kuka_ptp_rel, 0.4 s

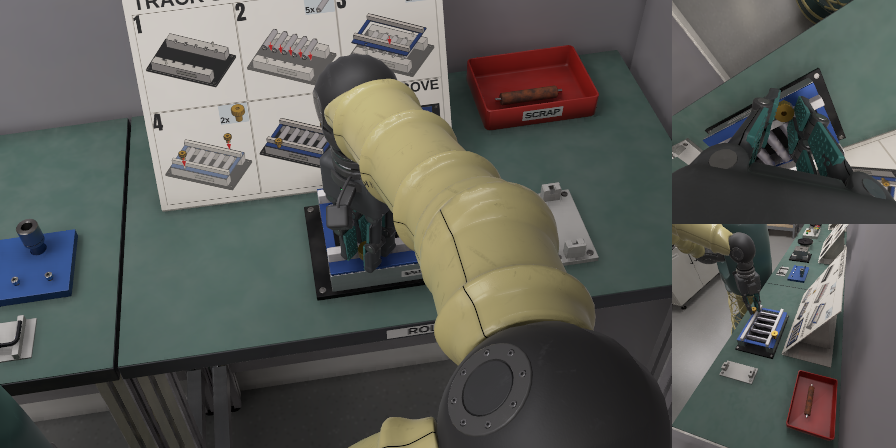R joints 137 28 57 114 125 69 55, 619 -28 933, 2 1 -100, -22 98 0, 22. Torso joints 430. Camera 219 -543 1700, 38 55 -74, 77 -63 -7

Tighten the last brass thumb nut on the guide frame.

PTP_REL {A1 1.17, A2 -0.61, A3 -1.49, A4 0.03, A5 1.00, A6 -1.06, A7 7.33}
GRIP(0.1)
